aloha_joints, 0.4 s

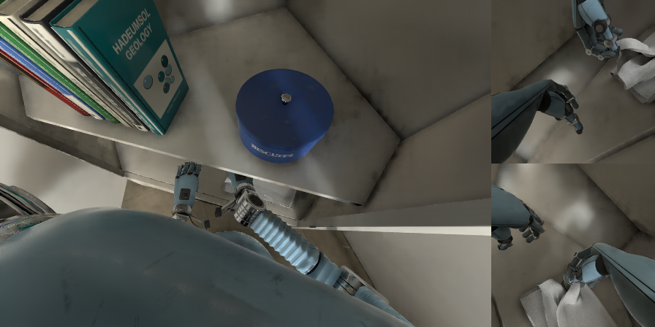R joints 34 18 -62 102 -27 -51 52, 440 140 318, 4 4 -100, 82 57 5, 0, tips 16 88 123, 25 94 126, 6 101 127, -11 93 122, -28 96 107. L joints -3 37 -41 96 -85 -65 120, 374 291 283, 33 27 -91, -88 -25 -39, 41, tips 16 -61 127, 25 -118 127, 7 -118 127, -11 -118 122, -28 -121 106. Torso joints 41. Camera 265 21 954, 34 13 -93, 37 -93 0
[-0.051, 0.641, -0.708, 1.672, -1.484, -1.139, 2.087, 0.38, 0.016, -0.061, 0.127, 0.025, -0.118, 0.127, 0.007, -0.118, 0.127, -0.011, -0.118, 0.122, -0.028, -0.121, 0.106, 0.601, 0.315, -1.085, 1.779, -0.477, -0.891, 0.907, 0.00, 0.016, 0.088, 0.123, 0.025, 0.094, 0.126, 0.006, 0.101, 0.127, -0.011, 0.093, 0.122, -0.028, 0.096, 0.107, 0.041]

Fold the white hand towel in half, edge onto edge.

[-0.060, 0.646, -0.727, 1.785, -1.371, -1.092, 1.960, 0.25, 0.017, -0.068, 0.126, 0.025, -0.112, 0.127, 0.007, -0.113, 0.127, -0.011, -0.115, 0.122, -0.028, -0.117, 0.106, 0.559, 0.353, -0.936, 1.806, -0.447, -0.891, 1.002, 0.00, 0.019, 0.102, 0.116, 0.023, 0.083, 0.122, 0.006, 0.091, 0.124, -0.011, 0.093, 0.122, -0.028, 0.095, 0.106, 0.041]
